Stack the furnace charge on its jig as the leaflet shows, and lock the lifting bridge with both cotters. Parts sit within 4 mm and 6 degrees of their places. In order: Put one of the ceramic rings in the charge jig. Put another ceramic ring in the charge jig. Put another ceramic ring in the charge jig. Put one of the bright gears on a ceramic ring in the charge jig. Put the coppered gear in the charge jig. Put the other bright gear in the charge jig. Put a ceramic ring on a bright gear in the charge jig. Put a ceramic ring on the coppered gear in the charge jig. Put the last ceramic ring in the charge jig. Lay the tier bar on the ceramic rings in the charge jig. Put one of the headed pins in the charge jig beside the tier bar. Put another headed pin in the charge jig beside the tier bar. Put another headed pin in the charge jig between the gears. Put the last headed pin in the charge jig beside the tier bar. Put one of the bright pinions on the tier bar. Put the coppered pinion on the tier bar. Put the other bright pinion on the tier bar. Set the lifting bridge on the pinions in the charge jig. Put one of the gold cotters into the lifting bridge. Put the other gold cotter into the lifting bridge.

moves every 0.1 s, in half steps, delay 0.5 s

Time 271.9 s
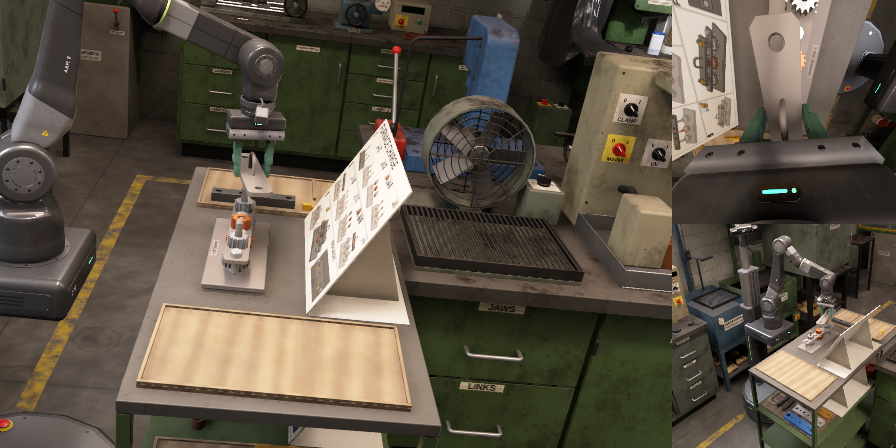C523 R474640619500600500402500479050e394536610

R495510490500504500500
R497508497
R498502499
hold
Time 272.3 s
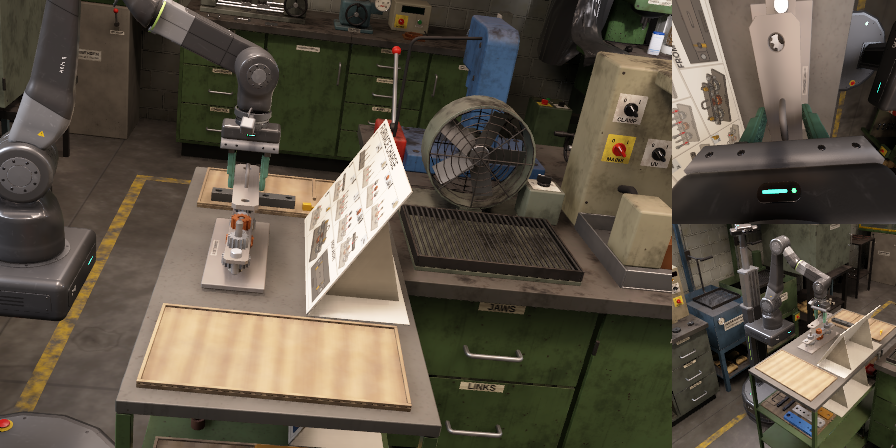C523 R473642608500600500400500493050e394536607

R497494501
hold
hold
R498494499
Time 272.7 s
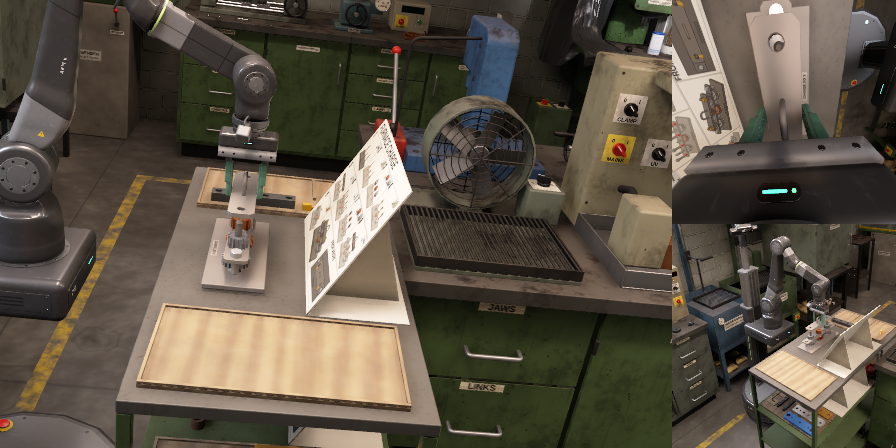C523 R473645606500600500400500495050e395536607

hold
hold
R497496501
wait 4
R497496501
R497498501
